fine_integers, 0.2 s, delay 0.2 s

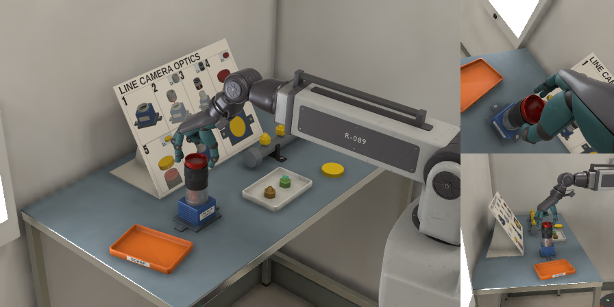R 648 -9 169, 0 0 -100, 99 15 0, 64, tips 15 8 122, 24 87 123, 6 87 123, -8 31 78, -18 32 70. Camera -174 1270 1079, 43 -75 -51, -87 -50 1
64832,-880,16853,20515,23751,-33,6428,1499,797,12170,2397,8706,12292,620,8744,12294,-837,3147,7827,-1817,3248,7019

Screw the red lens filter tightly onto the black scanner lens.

64844,-891,16886,16755,26535,-4,6410,1517,782,12171,2399,8700,12294,618,8724,12293,-837,3140,7793,-1799,3259,7049
